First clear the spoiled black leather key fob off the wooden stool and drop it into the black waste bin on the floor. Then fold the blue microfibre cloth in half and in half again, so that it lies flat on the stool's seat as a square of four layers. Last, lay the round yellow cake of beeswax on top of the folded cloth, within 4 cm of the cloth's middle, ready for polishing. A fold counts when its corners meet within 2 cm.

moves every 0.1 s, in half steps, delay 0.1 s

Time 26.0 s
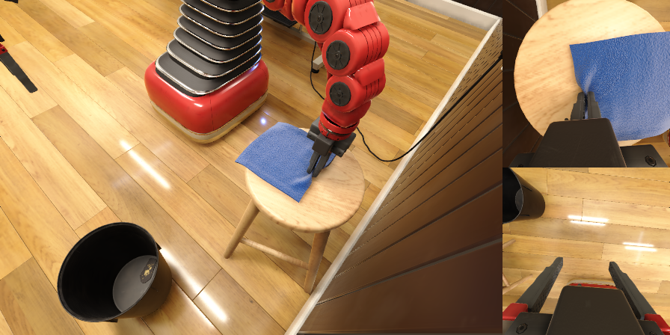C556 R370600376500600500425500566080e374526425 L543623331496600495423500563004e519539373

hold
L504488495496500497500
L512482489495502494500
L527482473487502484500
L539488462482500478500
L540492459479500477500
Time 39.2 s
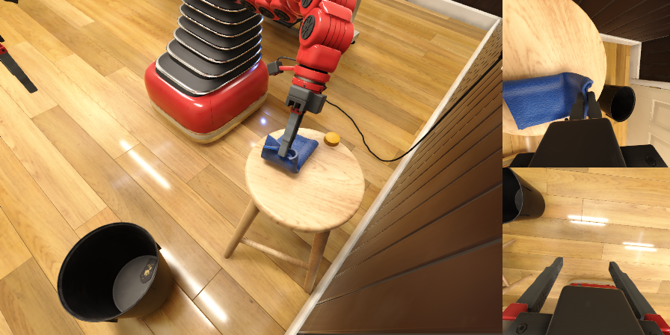C556 R371600376500600500425500566080e375526425 L525608335475582449451443434005e531565419

L543496559465500524500
L542502560474500520500
L541508558
L534510550494500505500
L525510539
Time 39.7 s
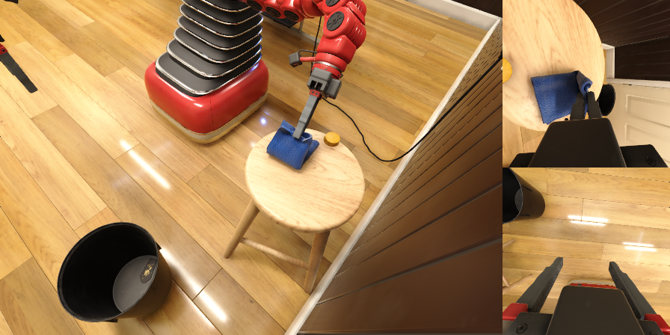C556 R370601376500600500425500566080e374526425 L534608347464567435460426446005e536572436

L514504522498500501500
R501496502 L505502511
hold
hold
R501498502
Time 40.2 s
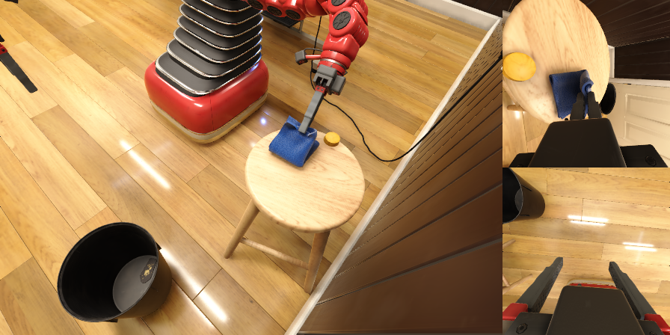C556 R370600376500600500425500566080e374526425 L536610351464566434461426446005e537573438

hold
L500504504
L503514505
L505524509
L505530509
L503524510500500500517
L501514506
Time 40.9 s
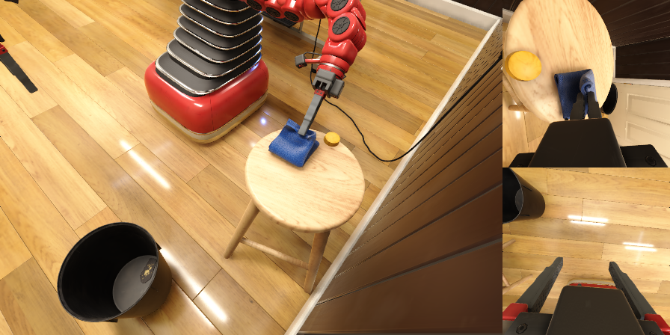C556 R371600376500600500425500566080e374526425 L537614352464566434461426446005e536576439

hold
hold
hold
hold
hold
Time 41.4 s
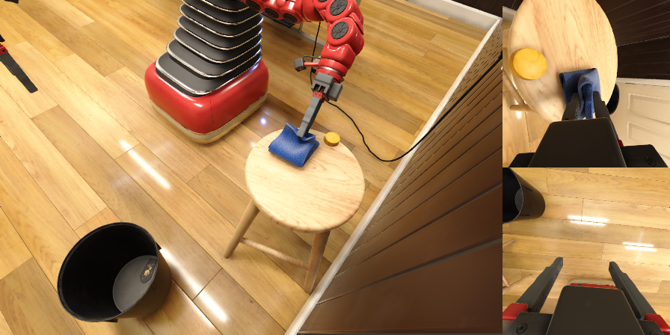C556 R371600376500600500425500566080e374526425 L537616352464567435461426446022e536576439

hold
L505484511
L513470520500500500503
L523460527503496496500
L532462527510492493513
L539474518521482485500
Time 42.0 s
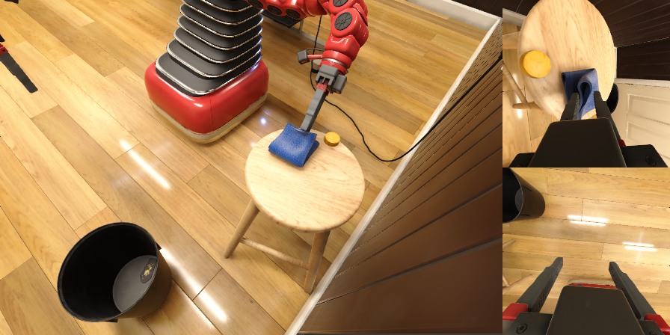C556 R371600376500600500425500566080e374526425 L540611356467568435460427444035e538572442

L547484512536474477511
Re501500497 L553494507544466471500e497444454
L558496504549462468511e493450434
Re503500501 L563498504548460466500e484462416
Re500498500 L563500504549462468500e476462400
